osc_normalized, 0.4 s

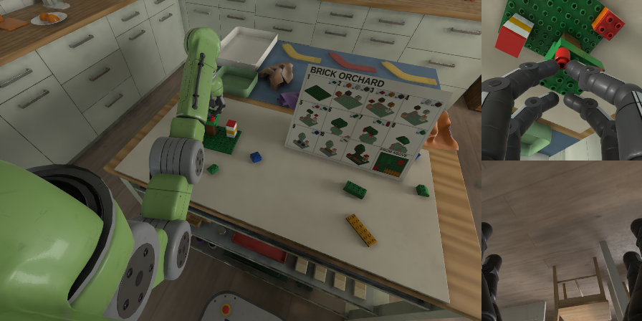R 157 -589 817, -6 -20 -98, 96 -27 0, 126, tips 18 -74 147, 18 74 147, -18 74 147, -18 -74 147. L 631 377 1007, 18 11 -98, -58 81 -1, 6, tips 18 11 147, 18 -11 146, -18 -10 146, -18 10 146. Base. Head 24 52. Camera 101 29 1512, 56 25 -79, 40 -92 0

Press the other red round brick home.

[0.000, 0.000, 0.000, 0.000, 0.000, 0.000, -1.00, 0.000, 0.000, 0.000, 0.000, 0.000, 0.000, 0.000, 0.000, 0.000, 0.000, 0.000, 0.000, 0.000, 0.001, 0.043, 0.000, 0.000, 0.000, 0.94, 0.000, -0.006, 0.000, 0.000, 0.005, 0.006, 0.000, 0.000, 0.000, 0.000, 0.000, 0.000, 0.000, 0.000, 0.000, 0.000, 0.000]
